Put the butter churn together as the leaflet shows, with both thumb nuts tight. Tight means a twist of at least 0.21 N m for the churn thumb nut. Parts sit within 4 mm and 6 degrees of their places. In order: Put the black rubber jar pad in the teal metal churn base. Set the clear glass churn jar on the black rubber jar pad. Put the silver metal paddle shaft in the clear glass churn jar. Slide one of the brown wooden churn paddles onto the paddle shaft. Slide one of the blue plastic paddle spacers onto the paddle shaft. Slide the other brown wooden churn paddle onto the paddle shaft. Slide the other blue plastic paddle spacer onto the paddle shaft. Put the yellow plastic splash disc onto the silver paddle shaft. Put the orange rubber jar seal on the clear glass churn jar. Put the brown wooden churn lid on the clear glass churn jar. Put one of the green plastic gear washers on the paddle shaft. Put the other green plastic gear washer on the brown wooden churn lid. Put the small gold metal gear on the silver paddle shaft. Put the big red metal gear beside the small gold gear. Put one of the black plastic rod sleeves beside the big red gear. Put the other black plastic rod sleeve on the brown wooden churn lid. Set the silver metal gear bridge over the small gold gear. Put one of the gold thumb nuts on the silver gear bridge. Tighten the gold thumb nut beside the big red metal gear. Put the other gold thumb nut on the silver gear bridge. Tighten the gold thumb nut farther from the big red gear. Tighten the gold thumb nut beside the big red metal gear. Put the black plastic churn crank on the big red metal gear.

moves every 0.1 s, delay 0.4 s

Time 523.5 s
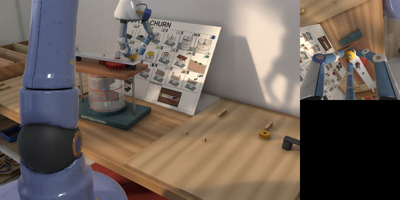C523 R488562488499600499401499490036t500474646i523513646m478513646e460498411

R500500499500483500500
R500503500500491500500
R500506500
R500506500
R500506500e496500502
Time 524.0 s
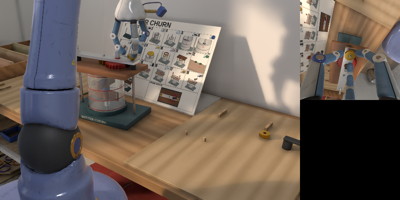C523 R488562489500600499429500429036t500474646i523513646m478513646e461497410

hold
hold
hold
hold
hold
